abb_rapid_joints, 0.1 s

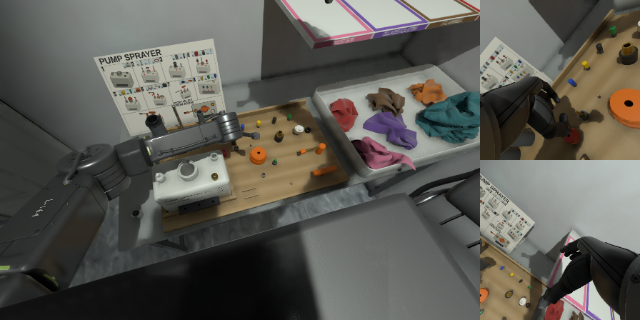R joints -17 133 33 104 109 -57 40, 518 -273 524, 0 0 -100, 100 0 0, 81, tips 13 -10 103, 18 89 104, 3 89 105, -11 90 102, -24 88 86. L joints 61 5 -91 82 26 -69 74, 514 -104 108, 0 0 -100, -97 24 0, 12, tips 14 -22 90, 14 -57 91, 6 -36 62, -8 -34 55, -18 -33 50. Torso joints 850. Base. Head -15 61. Camera 118 -20 682, 46 -12 -88, -26 -97 0
T_ROB_R: MoveAbsJ [-17.4,133.4,32.9,104.3,109.0,-57.5,39.9], vmax, fine, tool0;
T_ROB_R: g_MoveTo 80.6;
T_ROB_R: Set_thumb [12.5,-10.3,103.3];
T_ROB_R: Set_index [17.8,89.0,104.3];
T_ROB_R: Set_middle [3.3,89.5,105.3];
T_ROB_R: Set_ring [-10.6,89.9,102.2];
T_ROB_R: Set_little [-23.7,87.8,85.8];
T_ROB_L: MoveAbsJ [60.9,5.3,-91.3,81.6,26.1,-68.7,74.1], vmax, fine, tool0;
T_ROB_L: g_MoveTo 12.4;
T_ROB_L: Set_thumb [14.1,-21.6,90.5];
T_ROB_L: Set_index [14.4,-56.9,91.5];
T_ROB_L: Set_middle [5.7,-36.4,62.0];
T_ROB_L: Set_ring [-8.5,-33.6,55.1];
T_ROB_L: Set_little [-18.1,-32.7,49.7];
Set_torso [850.1];
Set_base [0.0,0.0,0.0];
Set_head [-15.1,61.2];

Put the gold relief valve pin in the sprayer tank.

T_ROB_R: MoveAbsJ [-17.4,133.5,32.9,104.3,109.1,-57.4,40.0], vmax, fine, tool0;
T_ROB_L: MoveAbsJ [57.7,1.2,-92.9,73.1,22.4,-66.2,78.1], vmax, fine, tool0;
T_ROB_L: g_MoveTo 12.9;
T_ROB_L: Set_thumb [14.0,-21.6,90.5];
T_ROB_L: Set_index [14.5,-56.5,91.4];
T_ROB_L: Set_middle [5.7,-37.1,61.5];
T_ROB_L: Set_little [-17.9,-32.8,49.5];
Set_base [0.0,0.1,0.0];
